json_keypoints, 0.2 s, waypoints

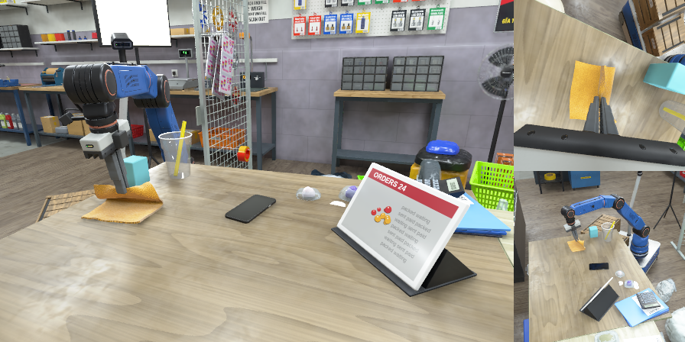R -1 -832 66, 10 15 -98, 55 81 18, 4. Camera 18 -1707 387, 36 87 -33, 92 -39 -2
{"arm": {"points": [-12.8, -849.8, 184.1, -7.8, -841.3, 63.9, 5.3, -822.0, 68.1]}}

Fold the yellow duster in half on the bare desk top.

{"arm": {"points": [-40.9, -891.0, 153.1, -31.1, -876.4, 33.9, -20.2, -860.2, 38.5]}}
